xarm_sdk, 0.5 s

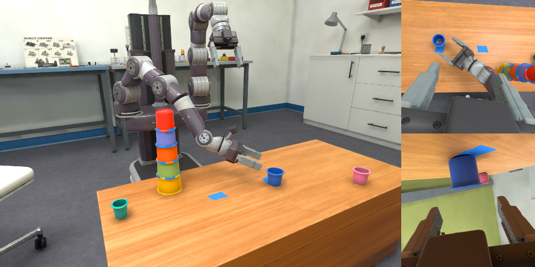R 578 194 94, 57 74 -36, -80 61 0, 85. L 460 128 452, 49 -7 -87, -14 -99 0, 84. Base. Camera 1261 -360 486, -86 40 -31, 42 90 -2
right.set_servo_cartesian([577.9, 194.1, 93.9, -179.8, 69.2, -127.2])
right.set_gripper_position(768)
left.set_servo_cartesian([459.8, 128.0, 452.4, 179.8, -29.7, -7.9])
left.set_gripper_position(760)
base.move(0.0, 0.0, 0.0)

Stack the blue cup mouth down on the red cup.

right.set_servo_cartesian([594.2, 216.6, 63.2, -180.0, 69.1, -126.9])
left.set_servo_cartesian([459.7, 127.9, 452.5, 179.8, -29.7, -8.0])
base.move(0.1, 0.0, 0.0)
